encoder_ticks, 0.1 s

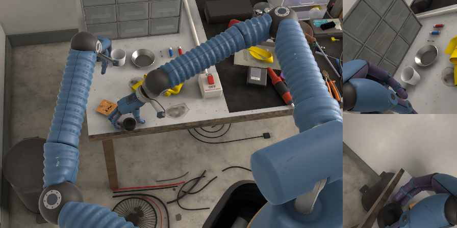R joints 95 54 -99 119 65 -47 28, 668 -155 17, 0 0 -100, 71 71 0, 76, tips 15 -4 142, 24 86 142, 6 87 142, -9 32 71. L joints 90 7 -73 72 80 -66 -7, 835 -228 155, 0 0 -100, -36 93 0, 16, tips 16 -19 145, 15 -63 143, 6 -36 80, -9 -31 70. Torso joints 233. Camera 142 472 1370, 27 -47 -84, -82 -57 5
3129,2664,922,3400,2792,1516,2369,76,15,-4,142,24,86,142,6,87,142,-9,32,71,3072,2124,1222,2867,2963,1302,1966,16,16,-19,145,15,-63,143,6,-36,80,-9,-31,70,233

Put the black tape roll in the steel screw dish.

3127,2663,916,3398,2785,1522,2372,77,15,-4,142,24,86,142,6,87,142,-9,32,71,3072,2124,1222,2867,2963,1302,1966,13,14,-21,145,15,-63,143,6,-35,80,-9,-31,71,233
